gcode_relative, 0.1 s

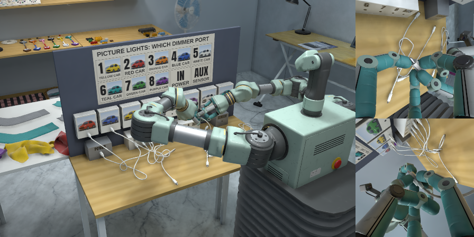R 532 112 179, 28 86 -42, -90 9 -42, 21, tips 0 28 102, 11 5 148, -13 6 150. L 539 125 167, 32 -63 -71, 32 -63 70, 14, tips 0 16 132, 13 -6 133, -13 -7 132. Base. Camera -650 927 924, 76 -46 -47, -51 -86 0

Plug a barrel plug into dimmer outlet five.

T1 G91 G1 X0.0 Y0.0 Z0.0 A0.0 B0.0 C0.0 S6.1
T2 G91 G1 X0.0 Y0.0 Z0.0 A0.0 B0.0 C0.0 S0.0
T2 M100 (index) -1.6 0.4 -0.2
